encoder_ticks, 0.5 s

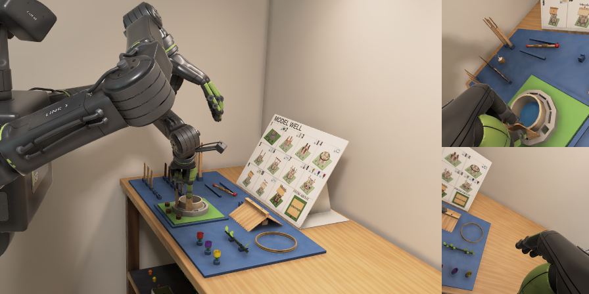R joints 116 15 -72 99 -98 106 -99, 427 9 392, 0 0 -100, 100 0 0, 96, tips 15 -12 123, 21 106 124, 4 106 125, -13 107 122, -28 104 102. L joints 100 45 -114 107 72 -104 149, 455 303 92, 1 1 -100, -6 -100 -1, 0, tips 17 -39 124, 18 -50 125, 6 -45 63, -10 -43 56, -22 -42 51. Torso joints 407. Base. Camera 330 -1023 601, 16 95 -26, 99 -15 4
3371,2219,1225,3174,929,3255,922,96,15,-12,123,21,106,124,4,106,125,-13,107,122,-28,104,102,3187,2556,748,3269,2863,870,3741,0,17,-39,124,18,-50,125,6,-45,63,-10,-43,56,-22,-42,51,407,0,0,2048

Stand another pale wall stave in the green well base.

3371,2219,1225,3174,930,3256,923,96,15,-12,123,21,106,124,4,106,125,-13,107,122,-28,104,102,3185,2556,747,3268,2861,871,3742,0,20,-54,118,19,-40,121,6,-45,63,-10,-44,56,-21,-41,51,407,0,0,2048
